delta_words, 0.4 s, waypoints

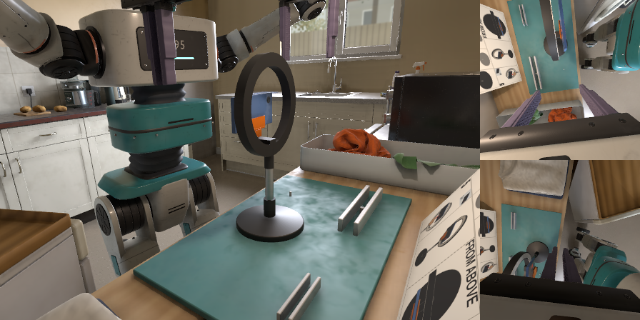R -135 7 548, 0 100 0, -81 0 59, 14. L 159 -33 737, 0 100 0, -81 0 59, 100. Base. Camera 1161, -1 29 96, 100 4 0

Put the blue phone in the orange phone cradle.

R left 1 near 2 tipaway 0 open 40 L right 0 tipaway 0 B500500500
